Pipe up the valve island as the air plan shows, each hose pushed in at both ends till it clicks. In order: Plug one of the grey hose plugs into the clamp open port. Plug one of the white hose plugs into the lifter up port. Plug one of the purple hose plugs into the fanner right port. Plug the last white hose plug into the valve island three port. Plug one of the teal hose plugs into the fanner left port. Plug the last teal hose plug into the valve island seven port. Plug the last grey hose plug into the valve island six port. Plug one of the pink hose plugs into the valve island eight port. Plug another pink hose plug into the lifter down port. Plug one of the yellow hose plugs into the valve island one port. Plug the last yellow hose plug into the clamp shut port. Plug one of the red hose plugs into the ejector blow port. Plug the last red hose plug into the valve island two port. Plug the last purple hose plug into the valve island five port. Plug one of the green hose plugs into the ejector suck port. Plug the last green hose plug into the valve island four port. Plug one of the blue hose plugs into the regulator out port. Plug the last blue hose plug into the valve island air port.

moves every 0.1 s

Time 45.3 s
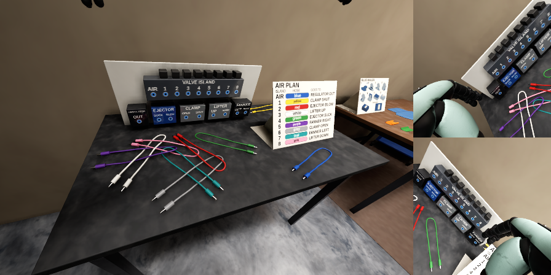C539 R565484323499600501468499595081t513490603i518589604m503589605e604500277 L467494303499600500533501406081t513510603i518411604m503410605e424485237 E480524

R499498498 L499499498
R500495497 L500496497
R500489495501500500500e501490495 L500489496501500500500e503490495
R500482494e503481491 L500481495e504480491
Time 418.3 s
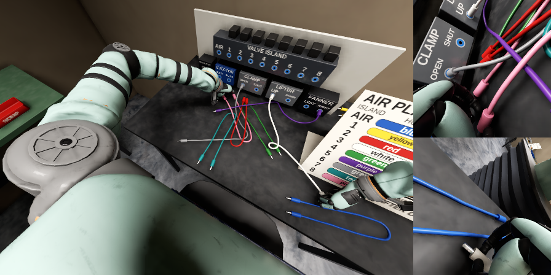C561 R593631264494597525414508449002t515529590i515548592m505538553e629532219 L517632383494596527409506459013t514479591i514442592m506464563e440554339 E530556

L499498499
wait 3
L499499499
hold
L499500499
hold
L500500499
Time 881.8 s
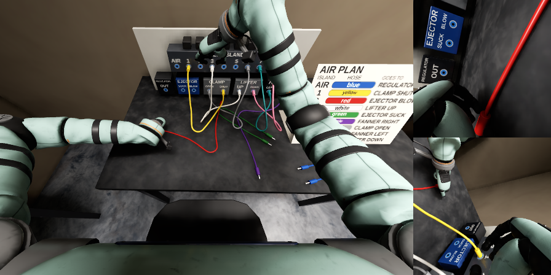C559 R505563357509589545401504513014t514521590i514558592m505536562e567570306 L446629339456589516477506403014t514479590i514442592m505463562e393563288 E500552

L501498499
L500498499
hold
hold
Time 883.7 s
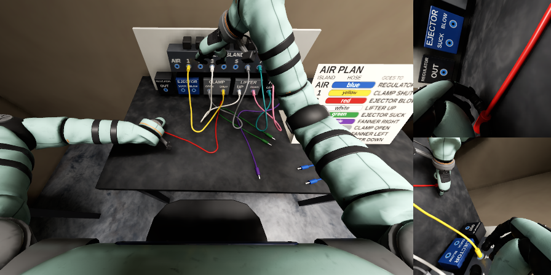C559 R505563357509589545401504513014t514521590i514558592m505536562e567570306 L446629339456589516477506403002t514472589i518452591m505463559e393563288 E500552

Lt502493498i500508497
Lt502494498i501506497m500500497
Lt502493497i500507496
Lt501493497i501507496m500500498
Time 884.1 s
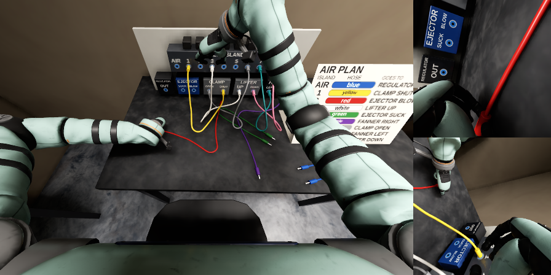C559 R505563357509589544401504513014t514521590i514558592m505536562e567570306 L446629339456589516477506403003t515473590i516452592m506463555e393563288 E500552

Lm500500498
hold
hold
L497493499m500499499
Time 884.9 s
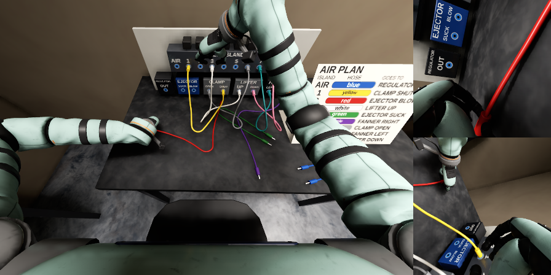C559 R505563357509589544401504513014t514521590i514558592m505536562e567570306 L439626337455588515478506403003t515473590i515452592m506462553e387559284 E500552

L473496490501498502500
L474497490
L474498490500499501500
L475497490500498501500e488487485
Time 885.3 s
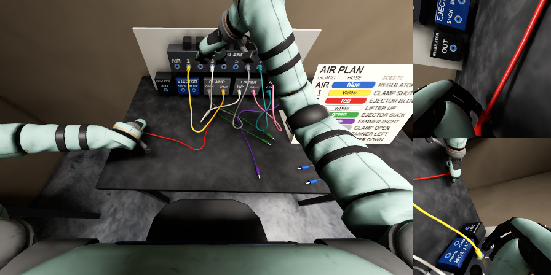C559 R505563358509589544401504513014t514521590i514558592m505536562e567570306 L427625333453587515480506402003t515473590i515452592m506462553e380555275 E500552

L475497490
R497500498 L475497490500499501500
R492501497500500501500 L474498490
R487502497 L474498490500499500500
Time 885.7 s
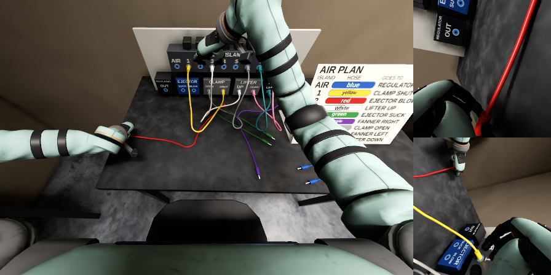C559 R503564357509589544401503513014t514521590i514558592m505536562e566570306 L415625328452587514481506402003t515473590i515452591m506462553e375549267 E500552

R484504497501501502500 L474498489500498500500
R482504497 L474498489
R482504496500501502500 L474498490500499500500
R483505496500501502500 L474498489500499500500
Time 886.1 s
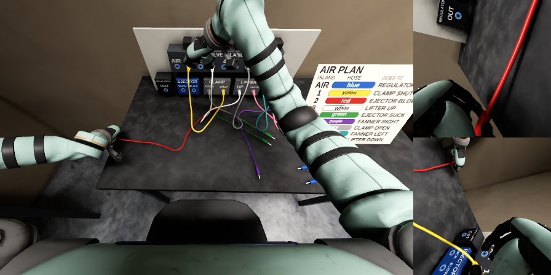C559 R496566357508589545401502514014t514521590i514558592m505536562e561572306 L404625325452587514483506402003t515473590i515452591m506462553e371544258 E500552

R483505496501500502500 L474498489500499500500
R483504496501500502500 L475498489500498500500
R483504497501501502500e495497501 L475498489
R483504497500500502500e496496501 L477498490
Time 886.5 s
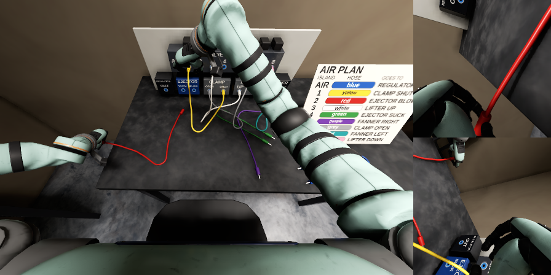C559 R487569355506589545401498515014t514521590i514558592m505536562e557572305 L391625319452587513485506401003t515473590i515452591m506462553e369538250 E500552

R483504497500500502500e495496501 L481498492500499501500
R482504496501501503500e497494502 L485498493
R483504497e498492503 L489498494
R485504497500500502500e498492503
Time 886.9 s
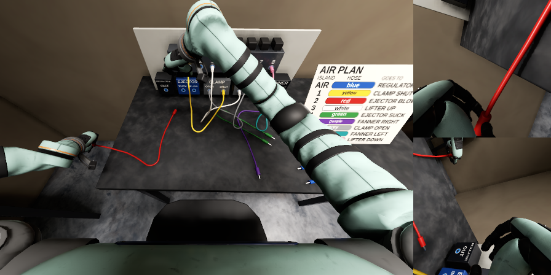C559 R478571355504589546401496516014t514521590i514558592m505536562e556569306 L384625317451587512486506401003t515473590i515452591m506462553e369535246 E500552

R487503497500500502500e496495501 L500498498
R491502497e496497500
R494501497e498497501
R497499498e499498501
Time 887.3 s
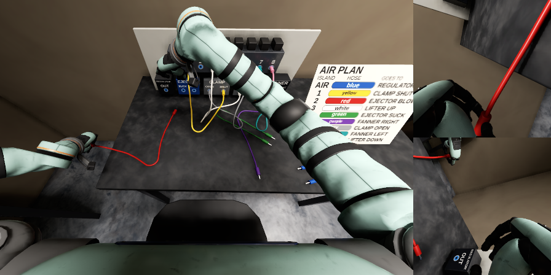C559 R473573354502589545402494517014t514521590i514558592m505536562e555567307 L383625316451587512486506401003t515473590i515452591m506462553e369535246 E500552

hold
R501498499500500501500
hold
R501499499
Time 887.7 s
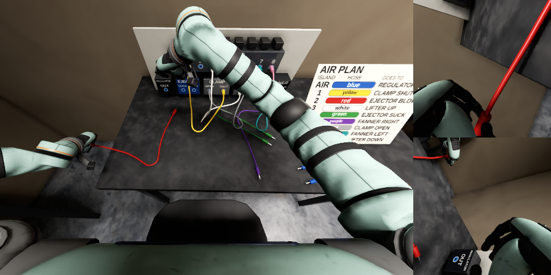C559 R473573354502589545402493517014t514521590i514558592m505536562e555567307 L383624316451587512486506401003t515473590i515452591m506462553e369535245 E500552

R497504500
R491511502e495498500
R487518504500501500500e496493501
R486523506501502500500e495493501
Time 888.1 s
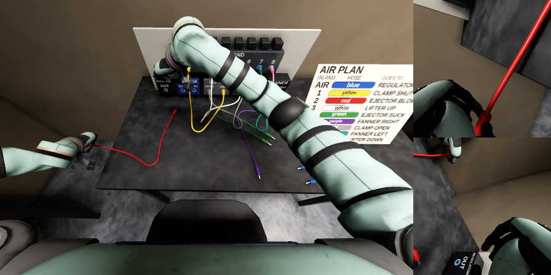C559 R469579355502589545402494517014t514521590i514558592m505536562e553566307 L383625316451587512486506401003t515473590i515452591m506462553e369535246 E500552

R487526506e492501499
R489528506500501501500
R491530506500502501500
R493530506
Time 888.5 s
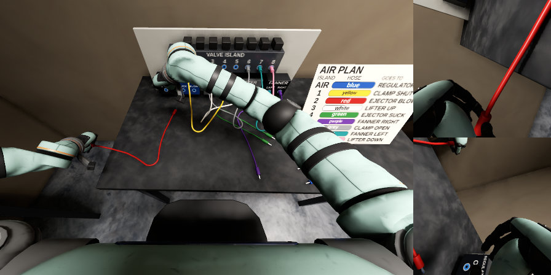C559 R464590358503589545402493520014t514521590i514558592m505536562e549569306 L383625316451587512486506401003t515473590i515452591m506462553e369535246 E500552

R496530506
R497529506501501500500
R498527505
R499523504
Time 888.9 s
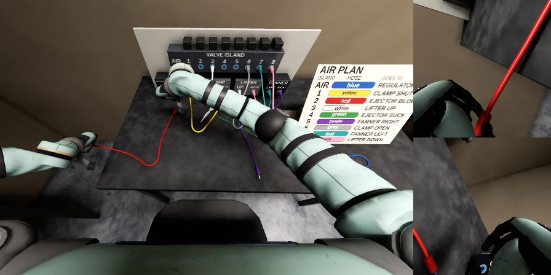C559 R461606362504589546402494521014t514521590i514558592m505536562e546574303 L383625316451587512486506401003t515473590i515452591m506462553e369535246 E500552

R500518502
R501513501
hold
R501500499
